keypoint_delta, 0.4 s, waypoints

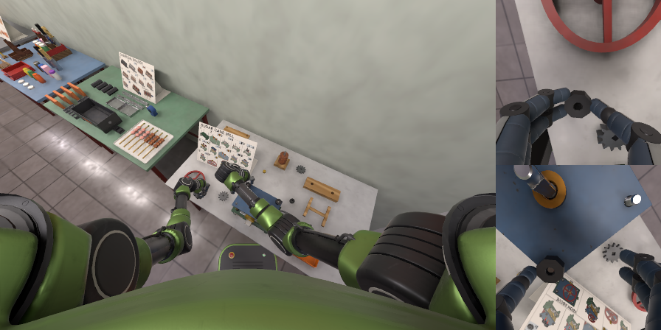R -31 871 364, 0 100 0, -91 0 -41, 100, tips 0 -60 146, 12 58 147, -12 58 147. L -284 1031 387, 0 100 -1, 67 0 74, 23, tips 0 21 145, 12 -18 146, -12 -19 146. Base. Head 0 60. Camera 1094, 0 87 50, 100 0 0

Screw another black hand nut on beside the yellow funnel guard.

R512502505449500529551500467t500502500i500480500m500480500 L500500499491500491511501514t500489496i500509497m500510497 B501500500 E500500
